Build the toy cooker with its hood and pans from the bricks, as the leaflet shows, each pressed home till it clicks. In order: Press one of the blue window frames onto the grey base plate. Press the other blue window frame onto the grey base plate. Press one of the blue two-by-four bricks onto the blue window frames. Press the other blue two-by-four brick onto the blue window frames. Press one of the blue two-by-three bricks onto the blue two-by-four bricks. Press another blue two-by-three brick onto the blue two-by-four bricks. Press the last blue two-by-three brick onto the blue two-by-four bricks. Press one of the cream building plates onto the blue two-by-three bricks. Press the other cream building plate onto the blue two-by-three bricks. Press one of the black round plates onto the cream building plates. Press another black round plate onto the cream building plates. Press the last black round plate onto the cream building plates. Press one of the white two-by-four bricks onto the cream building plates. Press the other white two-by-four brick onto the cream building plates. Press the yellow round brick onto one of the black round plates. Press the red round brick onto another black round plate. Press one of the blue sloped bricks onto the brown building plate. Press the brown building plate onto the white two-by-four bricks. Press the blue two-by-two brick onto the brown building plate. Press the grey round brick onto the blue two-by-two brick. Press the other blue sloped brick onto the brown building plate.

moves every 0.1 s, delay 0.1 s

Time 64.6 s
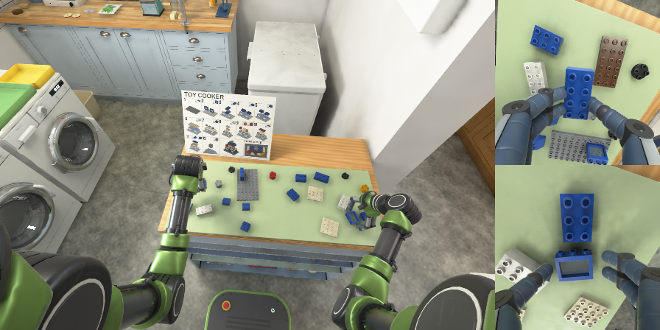C556 R609717334492600497527500404062t500460645i512539646m488539646e565656251 L452699363500600500486500599021t500518645i512481647m488481647e447657260

R500504499
hold
hold
R500501499500500500500
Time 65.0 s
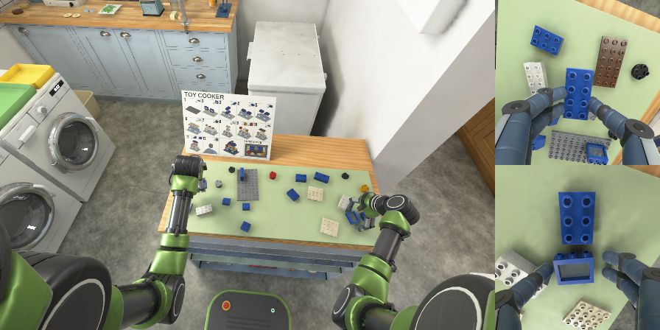C556 R609718335492600497527499404062t500460645i512540646m488539646e565656251 L452699363500600500486500599022t500519646i512480647m488480647e447657260

hold
hold
hold
R500502499
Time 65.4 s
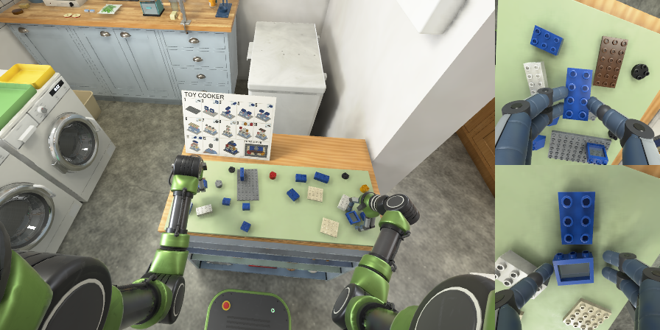C556 R609718334492600497527499404062t500460645i512540646m488539646e565656251 L452699363500600500486500599021t500518645i512481647m488480647e447657261

hold
Lm500509498
hold
hold
